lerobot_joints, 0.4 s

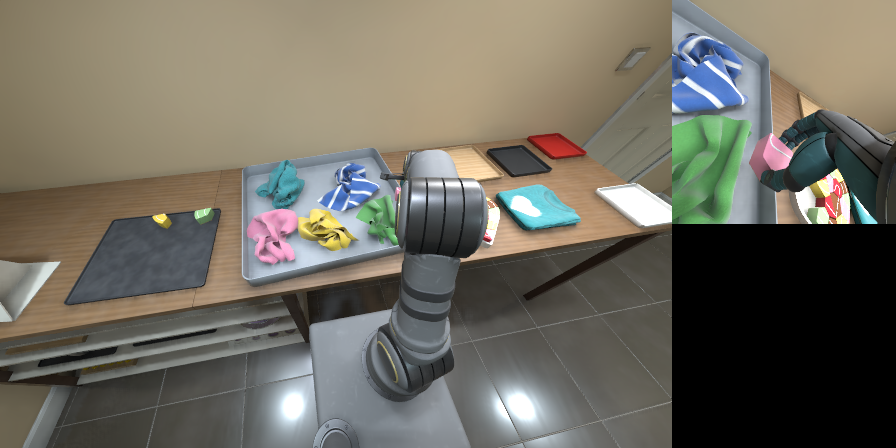R joints -12 16 -36 109 7 22 5, 508 -169 157, 0 0 -100, 86 -51 0, 36, tips 13 14 105, 17 62 106, 3 63 105. Torso joints 563. Base. Head -10 52. Camera 14 145 678, 61 -11 -79, -17 -98 0
{"j1.pos": -12.0, "j2.pos": 15.5, "j3.pos": -35.6, "j4.pos": 109.1, "j5.pos": 6.9, "j6.pos": 21.7, "j7.pos": 5.4, "grip.pos": 45, "thumb_x.pos": 12.6, "thumb_y.pos": 13.8, "thumb_z.pos": 104.5, "index_x.pos": 17.4, "index_y.pos": 62.0, "index_z.pos": 105.6, "middle_x.pos": 3.4, "middle_y.pos": 62.8, "middle_z.pos": 105.4, "t1.pos": 563.0, "forward.pos": 0.0, "left.pos": 0.0, "turn_left.pos": 0.0, "pan.pos": -10.1, "tilt.pos": 51.9}

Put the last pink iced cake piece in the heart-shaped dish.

{"j1.pos": 4.2, "j2.pos": 23.4, "j3.pos": -33.8, "j4.pos": 99.7, "j5.pos": 15.5, "j6.pos": 24.3, "j7.pos": -1.4, "grip.pos": 26, "thumb_x.pos": 12.4, "thumb_y.pos": 19.7, "thumb_z.pos": 103.7, "index_x.pos": 17.3, "index_y.pos": 59.4, "index_z.pos": 105.0, "middle_x.pos": 3.4, "middle_y.pos": 60.3, "middle_z.pos": 105.1, "t1.pos": 563.0, "forward.pos": 0.0, "left.pos": 0.0, "turn_left.pos": 0.0, "pan.pos": -10.1, "tilt.pos": 51.9}
